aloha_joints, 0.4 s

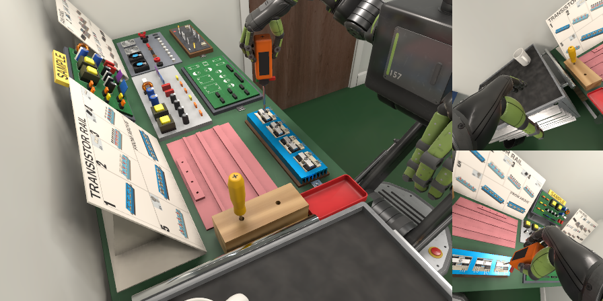R joints 140 53 -103 125 92 -99 92, 388 -224 1033, 0 -1 -100, 90 -43 0, 35, tips 15 21 124, 21 71 126, 5 71 126, -12 71 122, -27 67 109. L joints 102 50 -46 97 76 -115 38, 458 288 1124, 0 0 -100, -100 0 0, 96, tips 15 12 123, 21 -106 124, 4 -106 125, -13 -107 122, -28 -104 102. Torso joints 274. Base. Camera 814 425 1431, -30 -67 -68, -87 49 -10
[1.782, 0.874, -0.810, 1.700, 1.330, -2.009, 0.668, 1.00, 0.015, 0.012, 0.123, 0.021, -0.106, 0.124, 0.004, -0.106, 0.125, -0.013, -0.107, 0.122, -0.028, -0.104, 0.102, 2.438, 0.919, -1.798, 2.185, 1.612, -1.726, 1.598, 0.37, 0.015, 0.021, 0.124, 0.021, 0.071, 0.126, 0.005, 0.071, 0.126, -0.012, 0.071, 0.122, -0.027, 0.067, 0.109, 0.274, 0.000, 0.000, 0.000]

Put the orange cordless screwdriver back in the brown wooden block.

[1.783, 0.874, -0.810, 1.701, 1.330, -2.009, 0.669, 1.00, 0.015, 0.012, 0.123, 0.021, -0.106, 0.124, 0.004, -0.106, 0.125, -0.013, -0.107, 0.122, -0.028, -0.104, 0.102, 2.426, 0.896, -1.807, 2.166, 1.610, -1.735, 1.585, 0.22, 0.018, 0.062, 0.107, 0.020, 0.048, 0.118, 0.005, 0.058, 0.121, -0.012, 0.064, 0.120, -0.027, 0.067, 0.109, 0.274, 0.000, 0.000, 0.000]
